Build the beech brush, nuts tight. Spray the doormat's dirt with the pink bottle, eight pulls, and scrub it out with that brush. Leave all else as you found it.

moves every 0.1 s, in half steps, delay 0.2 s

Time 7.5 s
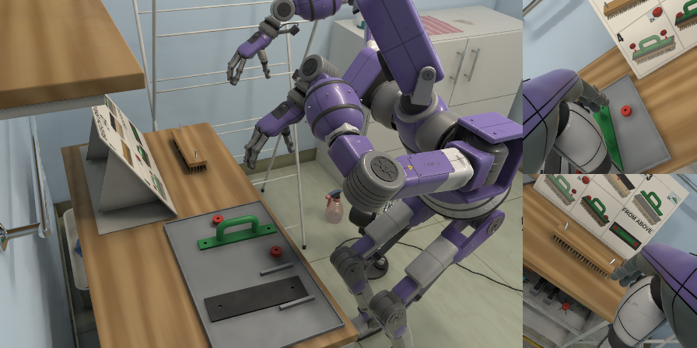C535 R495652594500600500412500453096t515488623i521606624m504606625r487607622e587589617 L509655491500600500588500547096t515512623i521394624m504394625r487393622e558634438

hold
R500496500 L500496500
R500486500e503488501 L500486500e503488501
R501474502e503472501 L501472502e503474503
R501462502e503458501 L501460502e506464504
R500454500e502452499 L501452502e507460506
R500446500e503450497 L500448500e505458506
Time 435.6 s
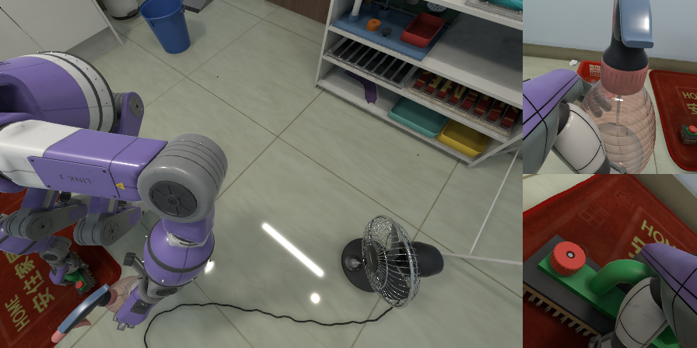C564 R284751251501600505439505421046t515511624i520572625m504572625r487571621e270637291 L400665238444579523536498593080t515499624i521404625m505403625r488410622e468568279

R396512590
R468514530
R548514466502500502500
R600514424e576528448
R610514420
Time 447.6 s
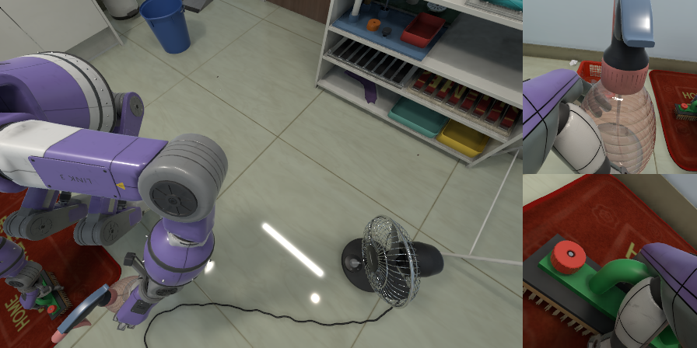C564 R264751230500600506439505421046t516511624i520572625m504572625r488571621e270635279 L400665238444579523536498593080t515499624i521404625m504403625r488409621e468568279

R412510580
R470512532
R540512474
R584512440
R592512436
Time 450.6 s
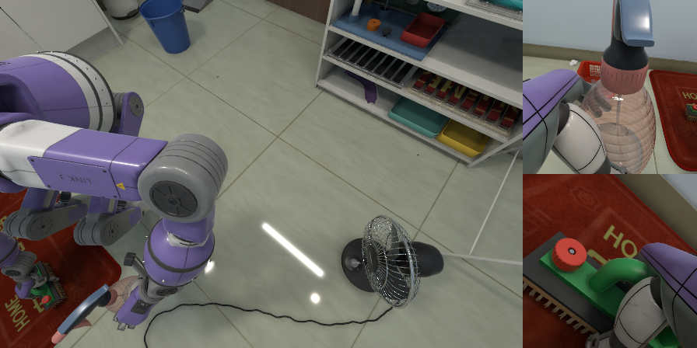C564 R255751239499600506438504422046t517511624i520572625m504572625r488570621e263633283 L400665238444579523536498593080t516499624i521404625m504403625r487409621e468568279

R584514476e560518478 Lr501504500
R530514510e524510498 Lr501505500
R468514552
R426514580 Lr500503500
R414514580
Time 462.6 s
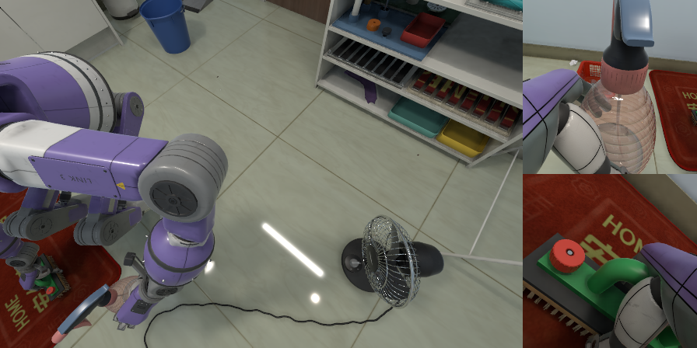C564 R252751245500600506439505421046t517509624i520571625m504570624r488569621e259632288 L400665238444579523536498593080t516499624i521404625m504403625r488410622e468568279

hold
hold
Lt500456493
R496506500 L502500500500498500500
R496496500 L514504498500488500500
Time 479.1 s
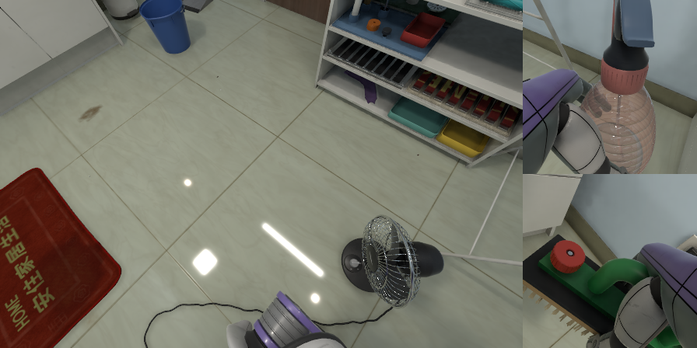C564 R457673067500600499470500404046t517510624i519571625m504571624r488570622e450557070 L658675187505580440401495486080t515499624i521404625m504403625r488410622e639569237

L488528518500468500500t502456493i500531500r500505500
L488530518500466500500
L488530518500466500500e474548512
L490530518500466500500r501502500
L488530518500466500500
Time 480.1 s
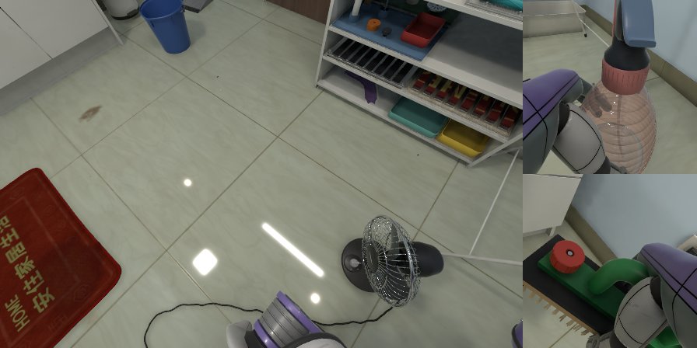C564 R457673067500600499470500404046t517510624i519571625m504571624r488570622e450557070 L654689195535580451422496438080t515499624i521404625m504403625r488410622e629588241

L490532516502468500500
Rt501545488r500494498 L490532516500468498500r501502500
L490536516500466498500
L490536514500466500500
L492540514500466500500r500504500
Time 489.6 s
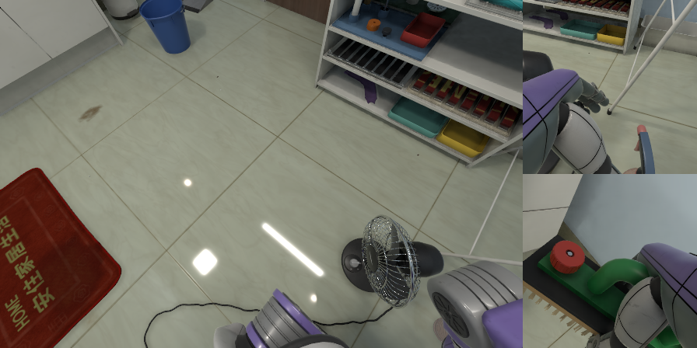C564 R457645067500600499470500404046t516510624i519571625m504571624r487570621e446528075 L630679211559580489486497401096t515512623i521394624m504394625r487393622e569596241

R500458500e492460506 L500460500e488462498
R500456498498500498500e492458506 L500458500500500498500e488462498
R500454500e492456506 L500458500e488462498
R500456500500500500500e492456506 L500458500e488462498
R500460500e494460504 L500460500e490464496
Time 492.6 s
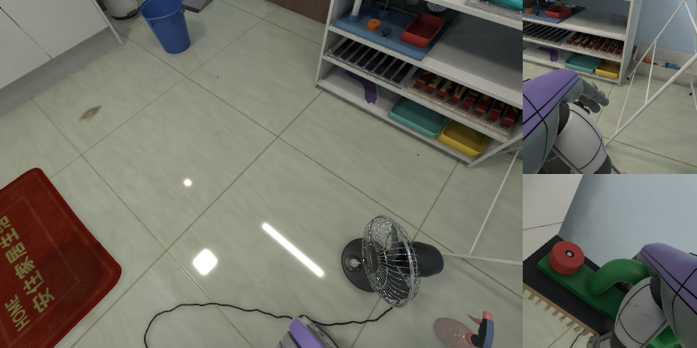C564 R457578067501600499471499404046t516510624i521571625m504571624r487570621e438461081 L630611210559580489486496401096t515512623i521394624m504394625r487393622e551537235

L498490502e490494492
Le492498496
R500496500
hold
hold
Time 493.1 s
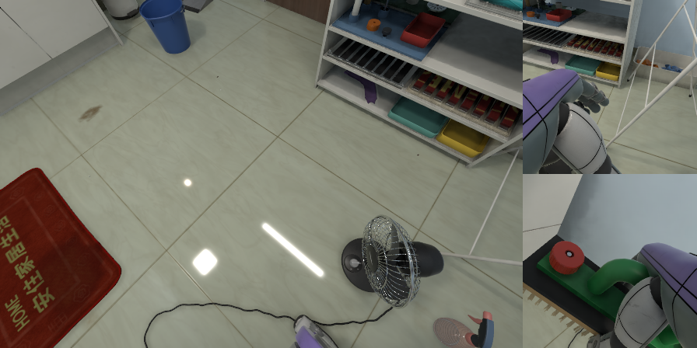C564 R457575067500600500470500404046t516510624i521571625m504571624r487570621e438459081 L630609211559580489486496401096t515512623i521394624m504394625r487393622e549535234

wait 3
B498500500
B493499500
B485498501
B477497502
B468497502
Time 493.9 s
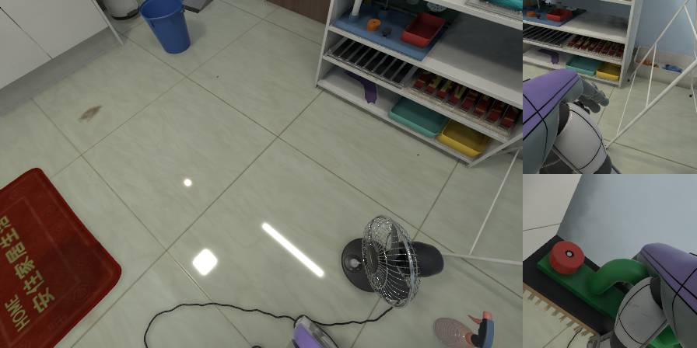C564 R456575068500600500470500404046t516510624i521571625m504571624r487570621e437459082 L629609212559580489486496401096t515512623i521394624m504394625r487393622e548535234

B461496502
B454495503
B447494504
B442493504
B437493504
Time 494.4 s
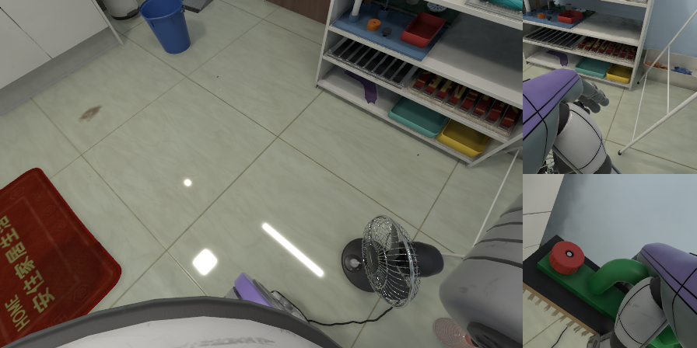C564 R442575080500600500471500404046t516510624i521571625m504571624r487570621e424459092 L613609225559580489487496401096t515512623i521394624m504394625r487393622e534535246

B434493504
B429492504
B428492504
B428491505
B427491505
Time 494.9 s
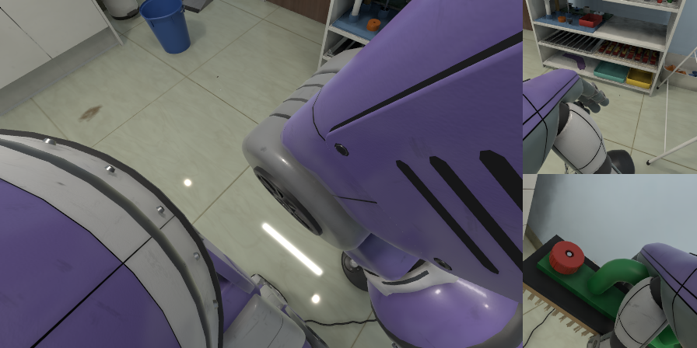C564 R413575103500600500473500404046t516510624i521571625m504571624r487570621e394459116 L582609251560580490489496401096t515512623i521394624m504394625r487393622e501535272

B427492505
B428492504
B433492504
B436493504
B441493504
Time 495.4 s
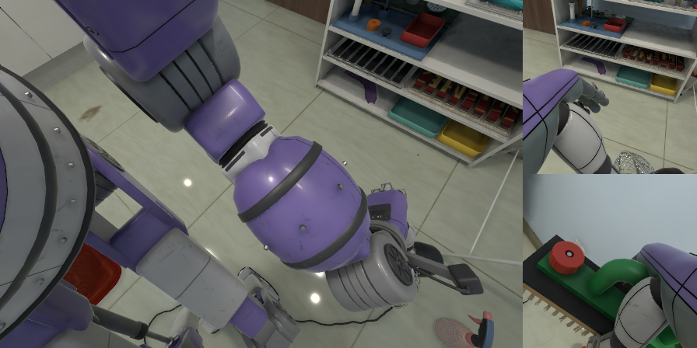C564 R384575125500600500475500403046t516510624i521571625m504571624r487570621e365459138 L551609276560580491490496401096t515512623i521394624m504394625r487393622e470535295

B445494504
B451495503
B459496502
B467496502
B474497502
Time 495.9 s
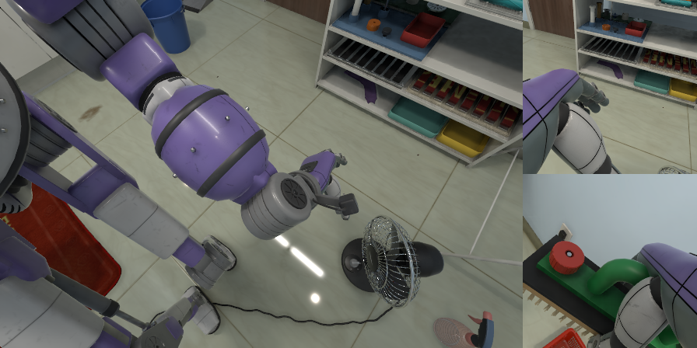C564 R364575141500600500476500403046t516510624i521571625m504571624r487570621e344459153 L529608293560580492491496400096t515512623i521394624m504394625r487393622e447535312

B482498501
B490499501
hold
hold
hold
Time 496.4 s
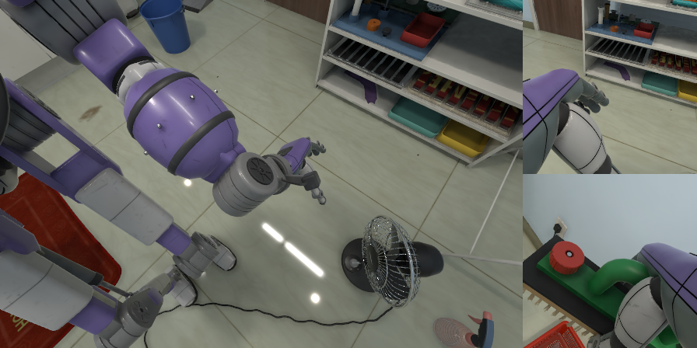C564 R357575145500600500476500403046t516510624i521571625m504571624r487570621e338459158 L522609299560580492492496400096t515512623i521394624m504394625r487393622e440535317

hold
hold
hold
hold
hold
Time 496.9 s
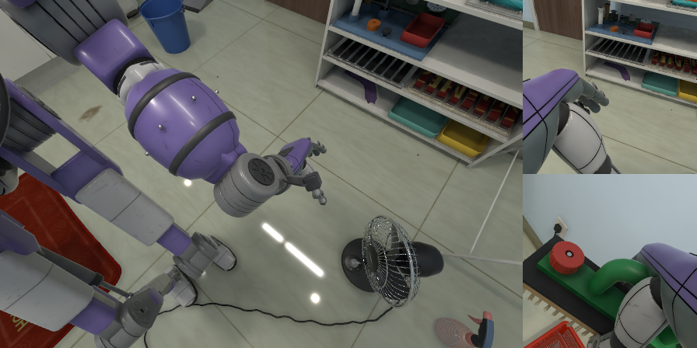C564 R358575145500600500476500403046t516510624i521571625m504571624r487570621e338459158 L522609299560580492492496400096t515512623i521394624m504394625r487393622e440535317

hold
R538478482500490500500
R574460462500478500500
R594450452500474500500
R592448452500474500500
R590448452500474500500
R590450454500472500500
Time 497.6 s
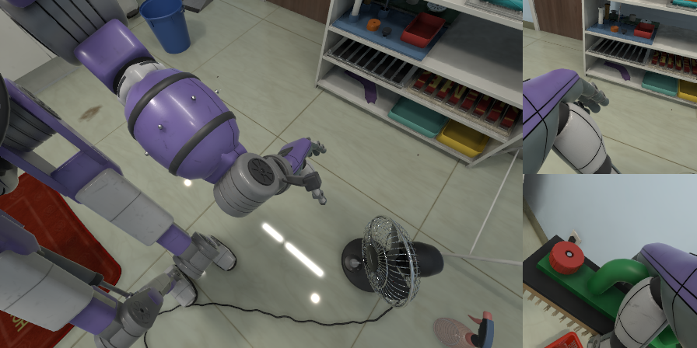C564 R372567138500600500490500400046t516510624i521571625m504571624r487570621e338454159 L522609299560580492492496400096t515512623i521394624m504394625r487393622e440535317

R590450454500472500500
R592450454500472498500
R594450458500474498500
R598450462500472500500
R600450470500470500500
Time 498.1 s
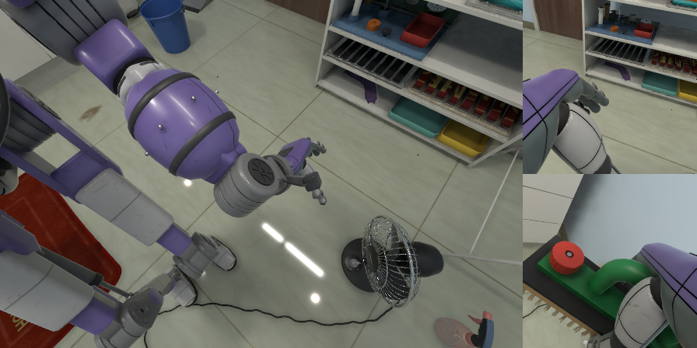C564 R395555126500600500514500401046t516510624i521571625m504571624r487570621e339454157 L522609299560580492492496400096t515512623i521394624m504394625r487393622e440535317

R602450476500470500500
R602454486500470498500
R602456494498468498500
R604458504498466500500
R606460514500468500500
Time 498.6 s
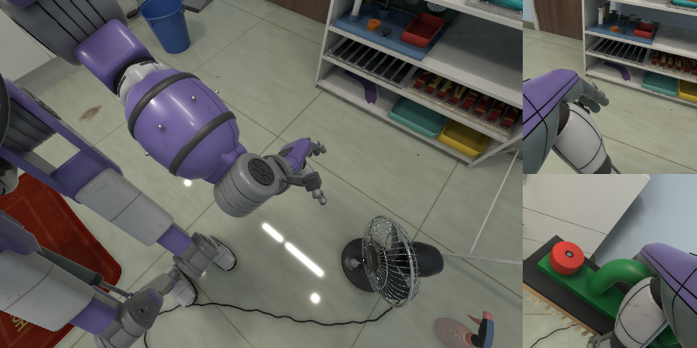C564 R419544119500600501537500407046t516510624i521571625m504571624r487570621e343461153 L522609299560580492492496400096t515512623i521394624m504394625r487393622e440535317

R604466524500468500500
R604468534500468500500e564562468
R600472540498468500500t503545488r502493498
R602470546498468498500
R602472550500468498500
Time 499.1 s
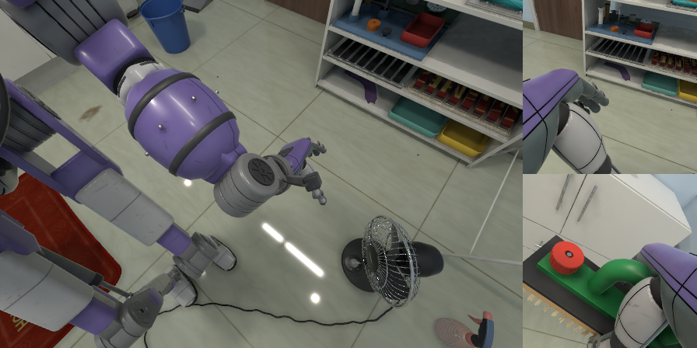C564 R449534125500600500565500424046t516510624i521571625m504571624r487570621e359481144 L522609299560580492492496400096t515512623i521394624m504394625r487393622e440535317

R598472546500470500500
R590474542500472500500
R578478538500476500500
R554484528500482500500
R532490516500488500500r500494499
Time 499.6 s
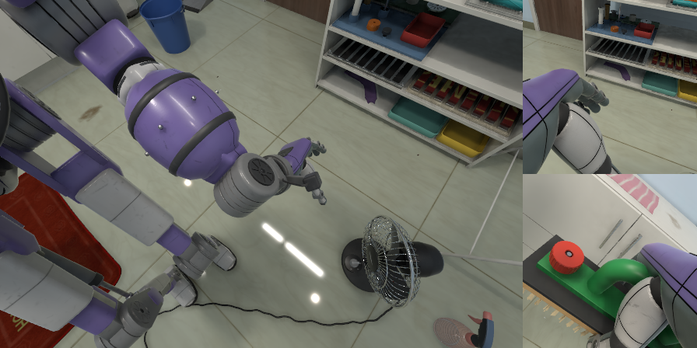C564 R472528136500600500582500442046t516510624i521571625m504571624r489570621e378491139 L522609299560580492492496400096t515512623i521394624m504394625r487393622e440535317

R512494506
R502496502
hold
hold
hold
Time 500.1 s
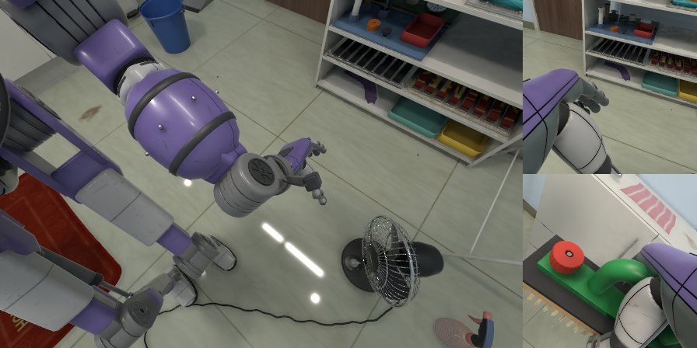C564 R480526140500600500587500450046t516510624i521571625m504571624r489570622e386493139 L522609299560580492492496400096t515512623i521394624m504394625r487393622e440535317

hold
R500498498
hold
hold
R500498500
hold
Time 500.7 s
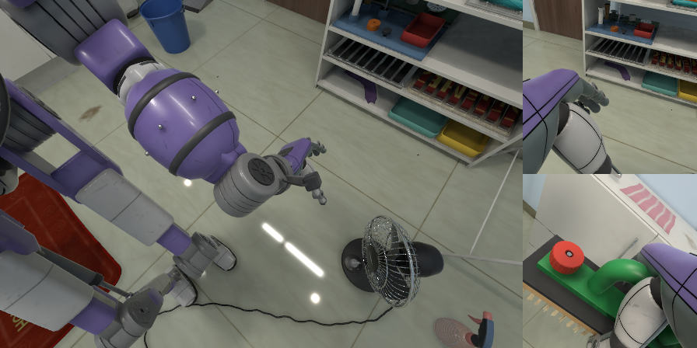C564 R480526139500600500587500450046t516510624i521571625m504571624r489570622e386493139 L522609299560580492492496400096t515512623i521394624m504394625r487393622e440535317

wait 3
B501501502
B501504506
R502498500 B502508511
B502513516
B503517521
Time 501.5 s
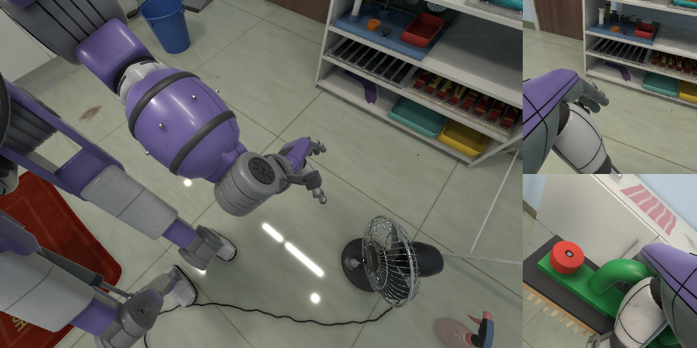C564 R482526140500600500587500451046t516510624i521571625m504571624r489570622e389493139 L522608300560580493493496400096t515512623i521394624m504394625r487393622e440535318

B503520526
B503523531
B504526536
B504529539
B505532542
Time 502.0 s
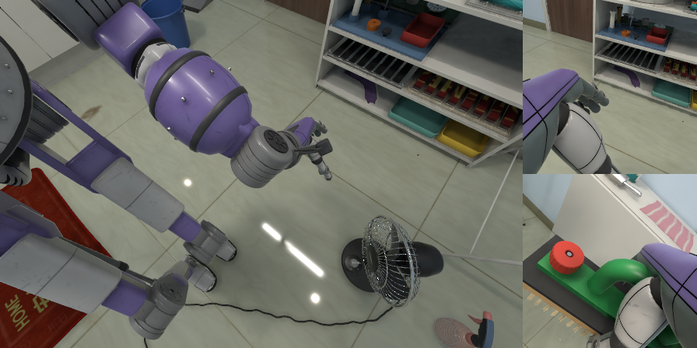C564 R498526152500600500591500458046t516510624i521571625m504571624r489570622e404493143 L526609314560580498501496400096t515512623i521394624m504394625r487393622e442535325

B505535545
B505537549
B505538551
Rt503545488r500493498 B505539552
B505540554
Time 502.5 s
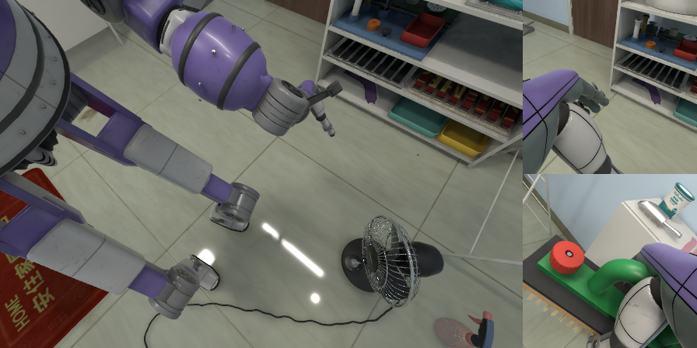C564 R527526178500600500596500473046t516510624i521571625m504571624r489570622e436493155 L528608343560580507517496401096t515512623i521394624m504394625r487393622e444535341

B505540553
B505540553
B505539552
B505540553
B505538551
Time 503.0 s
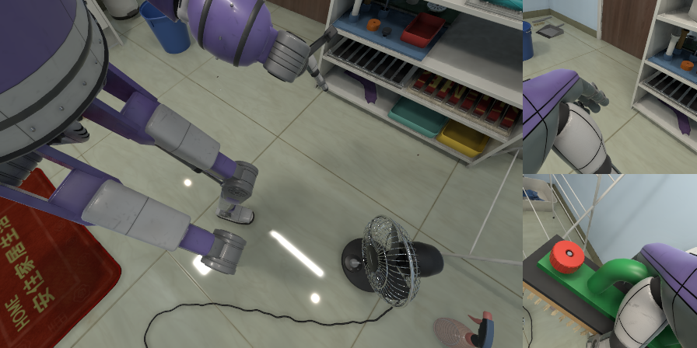C564 R558526220500600500600500494046t517510624i521571625m504571624r488570621e477493180 L525609381557580519537496407096t515512623i521394624m504394625r487393622e443535363

B505536548
B505534545
B505532542
B504529538
B504526535
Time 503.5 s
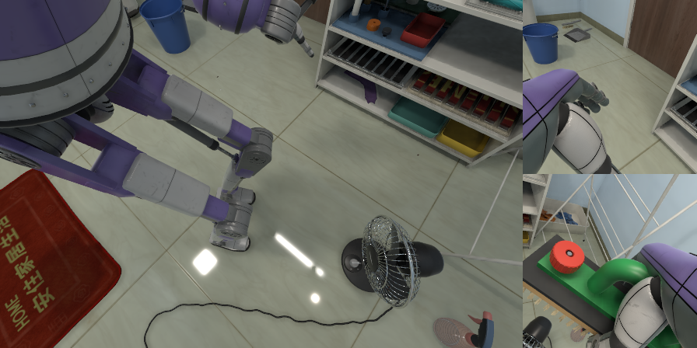C564 R576526256500600500599500510046t517510624i521571625m504571624r488570621e500493201 L517609410553580528552496414096t515512623i521394624m504394625r487393622e439535377

B503523531
B503519527
B503516522
B502512515
B501508510
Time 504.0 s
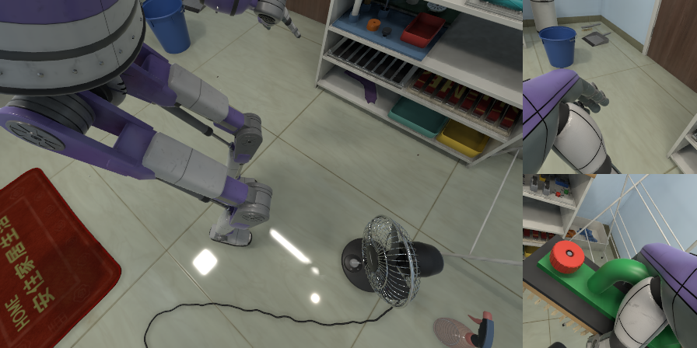C564 R586526287500600500597500523046t517510624i521571625m504571624r488570621e518493223 L507609431549580535562496422096t515512623i521394624m504394625r487393622e434535389

hold
B504502505
B512504510
B522508520
B533512531
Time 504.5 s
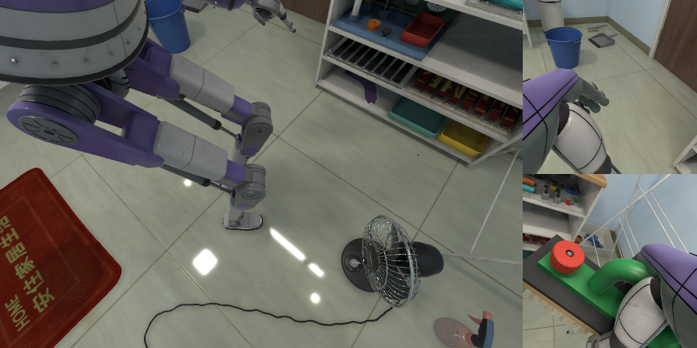C564 R588526294500600500597500526046t517510624i521571625m504571624r488570621e523493227 L505608436548580537565496424096t515512623i521394624m504394625r487393622e434535391

B542515539
B550518547
B555521552
B561524558
B564525560
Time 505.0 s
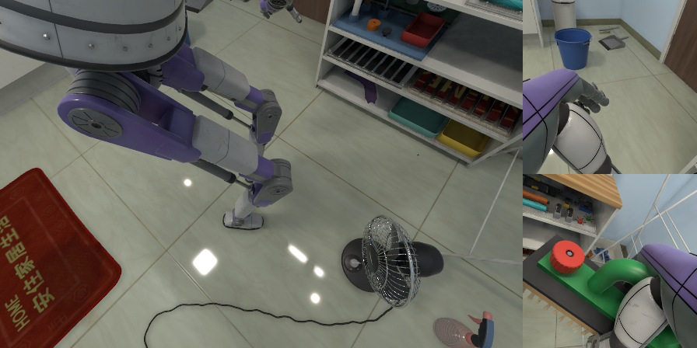C564 R611526320500600500592500538046t517510624i521571625m504571624r488570621e559493248 L510608450543580543574496433096t515512623i521394624m504394625r487393622e448535397

B565525561
B565525561
B561523558
B556521553
B551519548
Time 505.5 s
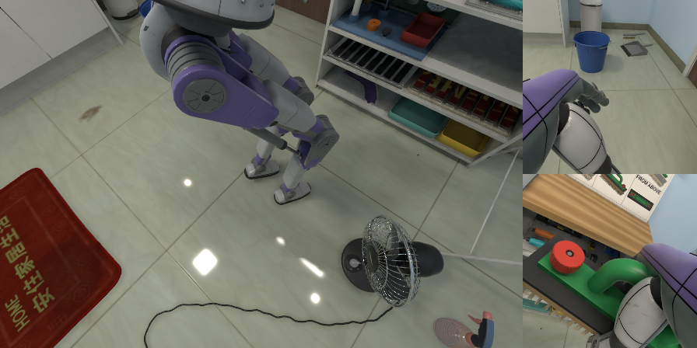C564 R640526366500600500583500556046t517510624i521571625m504571624r488570621e599493281 L515609474533580550586496449096t515512623i521394624m504394625r487393622e462535408

B543516540
B534513533
B524509524
B515505514
hold
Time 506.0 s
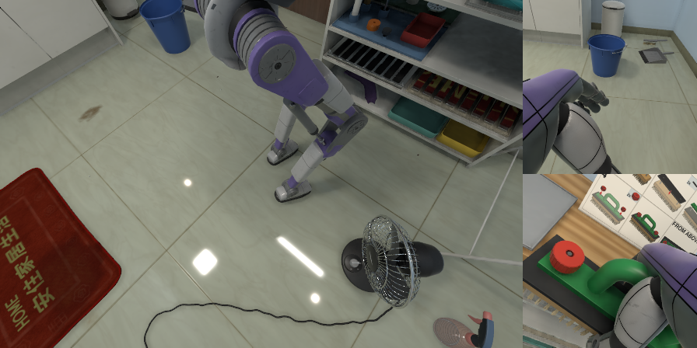C564 R656526408500600500573500569046t517510624i521571625m504571624r488570621e629493317 L515609493525580555593496464096t515512623i521394624m504394625r487393622e474535419

hold
hold
hold
hold
hold
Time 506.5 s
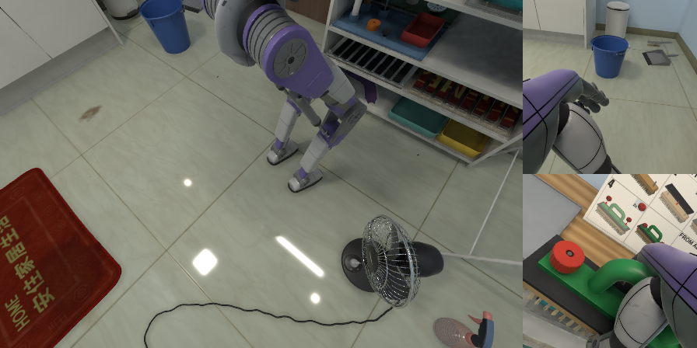C564 R657526413500600500571500571046t517510624i521571625m504571624r488570621e633493322 L514609496523580556594496466096t515512623i521394624m504394625r487393622e475535421

hold
hold
hold
Rt501545488
hold
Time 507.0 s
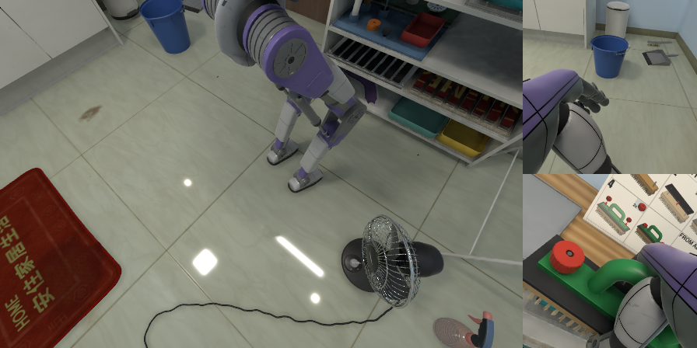C564 R657526414500600500571500571046t517510624i521571625m504571624r488570621e633493322 L514609496523580556594496466096t515512623i521394624m504394625r487393622e475535421

hold
hold
hold
hold
hold
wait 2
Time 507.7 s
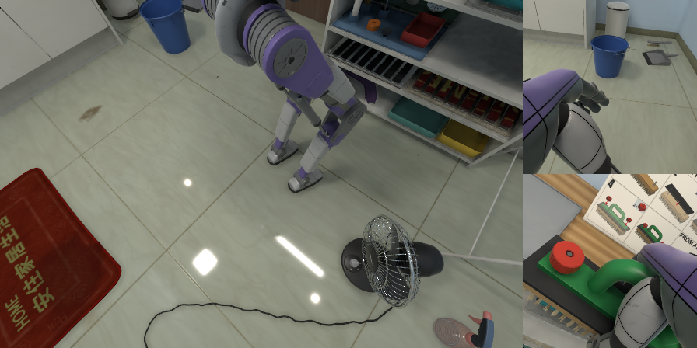C564 R657526414500600500571500571046t517510624i521571625m504571624r488570621e633493322 L514609496523580556594496466096t515512623i521394624m504394625r487393622e475535421

hold
hold
hold
hold
hold
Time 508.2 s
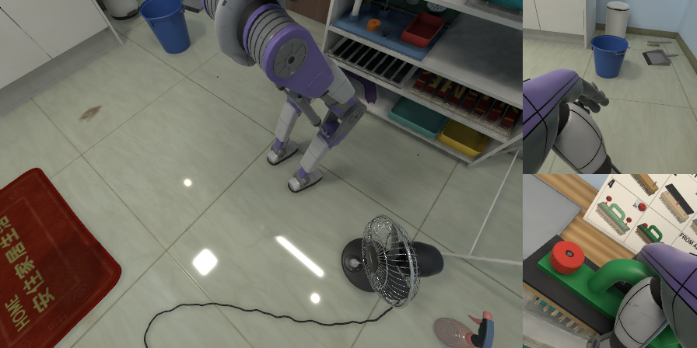C564 R657526414500600500571500571046t517510624i521571625m504571624r488570621e633493322 L514609496523580556594496466096t515512623i521394624m504394625r487393622e475535421

hold
hold
hold
hold
hold
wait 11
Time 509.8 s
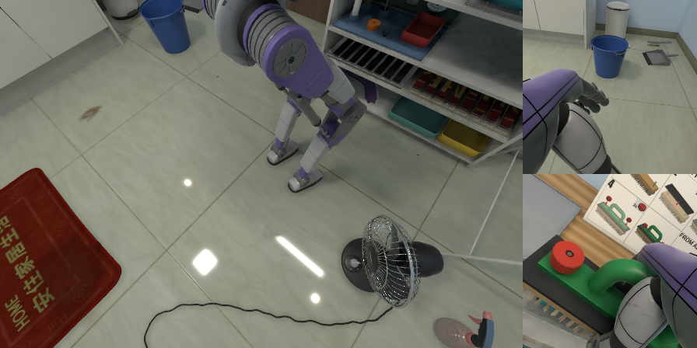C564 R657526414500600500571500571046t517510624i521571625m504571624r488570621e633493322 L514609496523580556594496466096t515512623i521394624m504394625r487393622e475535421

hold
hold
hold
hold
hold
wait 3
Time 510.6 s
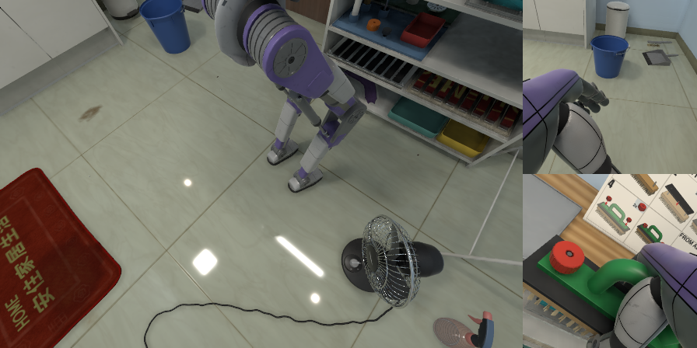C564 R657526414500600500571500571046t517510624i521571625m504571624r488570621e633493322 L514609496523580556594496466096t515512623i521394624m504394625r487393622e475535421

hold
hold
hold
hold
hold
hold
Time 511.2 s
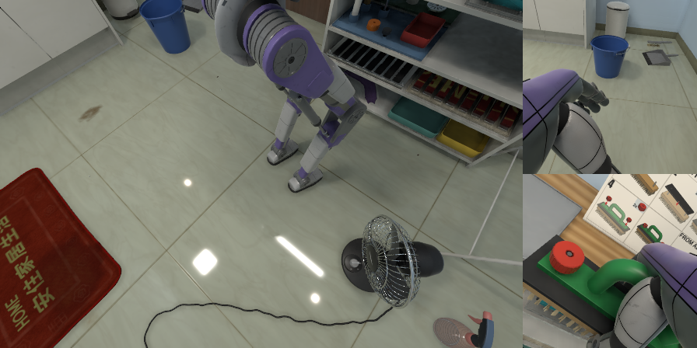C564 R657526414500600500571500571046t517510624i521571625m504571624r488570621e633493322 L514609496523580556594496466096t515512623i521394624m504394625r487393622e475535421

hold
hold
hold
hold
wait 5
R532504522496498500500
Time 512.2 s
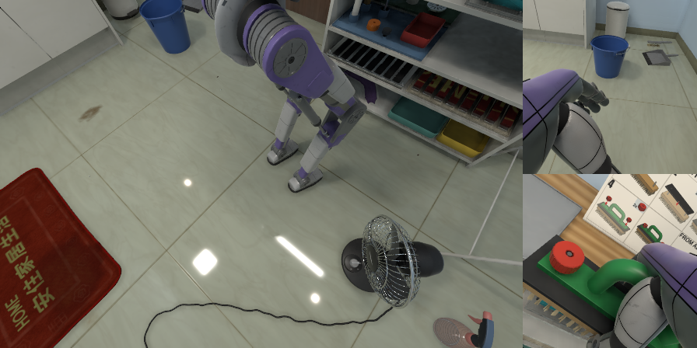C564 R657526414500600500571500571046t517510624i521571625m504571624r488570621e633493322 L514609496523580556594496466096t515512623i521394624m504394625r487393622e475535421

R564510544494494498500
R578512558494494498500
R578512558494494496500
R580510558494494496500
R578510556494494496500
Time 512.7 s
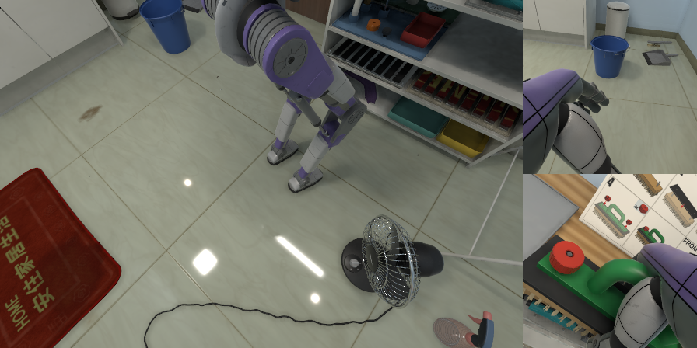C564 R668528421500600497569502573046t517510624i521571625m504571624r488570621e636494332 L514609496523580556594496466096t515512623i521394624m504394625r487393622e475535421

R580512558494494496500
R576516556494494496500
R570526550494494496500
R560544544496494496500
R536566526498498496500
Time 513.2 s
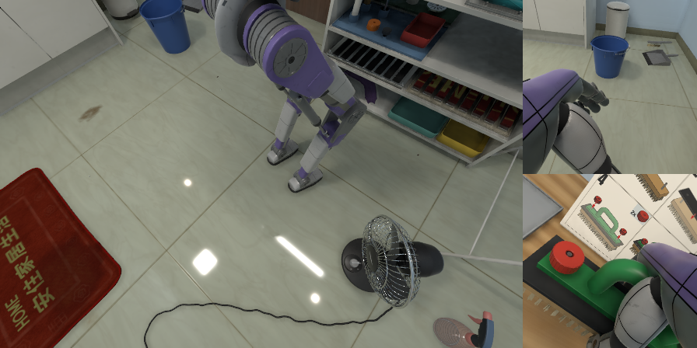C564 R688532435502600491565506576046t517510624i521571625m504571624r488570621e638492355 L514609496523580556594496466096t515512623i521394624m504394625r487393622e475535421

R516580510498500496500e486520528
R504564500e490518510
R500536500
R500514502
R500510500
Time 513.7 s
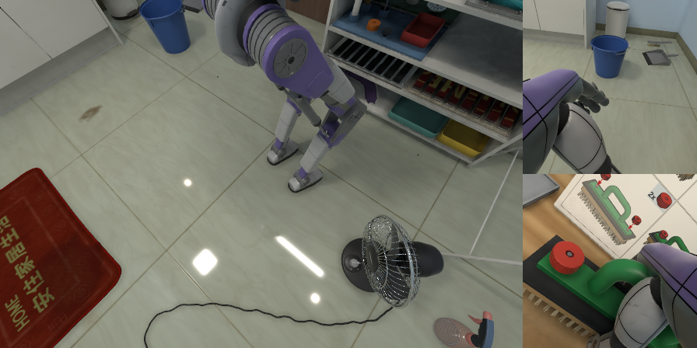C564 R697548441504599488563507577046t517510624i521571625m504571624r488570621e635494369 L514609496523580556594496466096t515512623i521394624m504394625r487393622e475535421

hold
R498502500t501535493i499481494m501492497r500494498
Rt500512499i499493498m500497499r500498500
R500500500t500499500i500501500m500501500r500501500
Rt500499500i500501500r500501500
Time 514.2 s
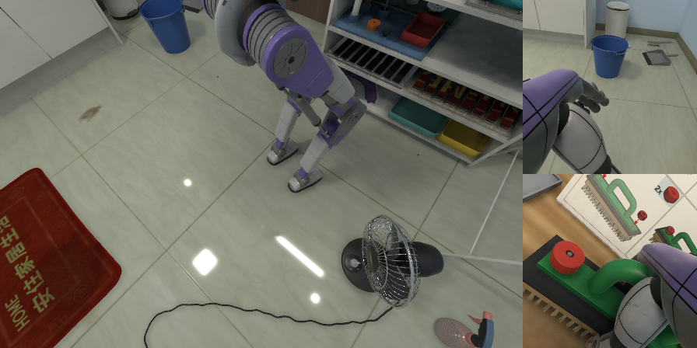C564 R697550441505599488563506577046t517510624i521571625m504571624r488570621e635495369 L514609496523580556594496466096t515512623i521394624m504394625r487393622e475535421

Rt499499500i500502500m500502500r500502500
Rt500499500i500502500m500502500r500502500
Rt499497500i500507500m500508500r500507500
Rt499494500i500513500m500513501r500514500
Rt498490500i500517500m500517501r500516500
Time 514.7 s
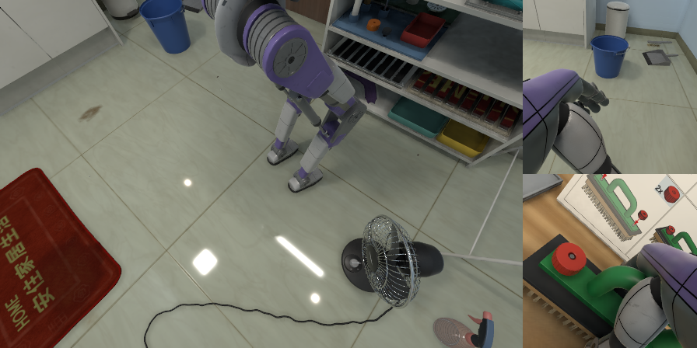C564 R697550441505599488563506577053t517506624i521575625m504574625r488573622e635495369 L514609496523580556594496466096t515512623i521394624m504394625r487393622e475535421

Rt499490500i500517500m500517500r500518500
Rt499495500r500513500
Rt500500501i500505500
Rt500502500
hold
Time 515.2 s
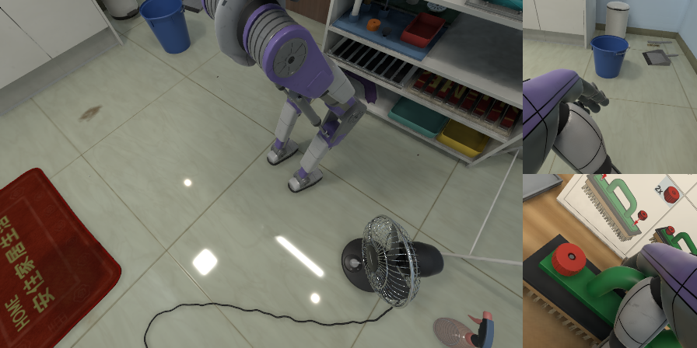C564 R697550441505599488563506577087t515495624i521597626m504596625r488596622e635495369 L514609496523580556594496466096t515512623i521394624m504394625r487393622e475535421

Rt500501500
hold
R500494500
R500454500
R500410500
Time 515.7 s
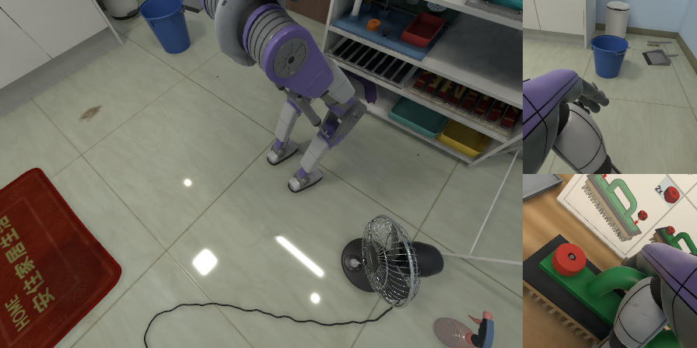C564 R697550441505599488563506577085t515497624i521597626m504597625r488597622e635495369 L514609496523580556594496466096t515512623i521394624m504394625r487393622e475535421

R500386500
R498390498
R480396486e518460470
R456418472
R432444454
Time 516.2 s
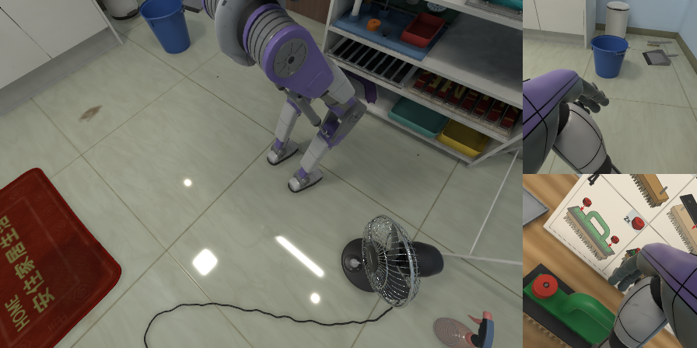C564 R697529441505599488563506577085t515497625i521597626m504597625r488597622e638487366 L514609496523580556594496466096t515512623i521394624m504394625r487393622e475535421

R418472446
R416486444
R426488450
R448492464
R468496480e498496472
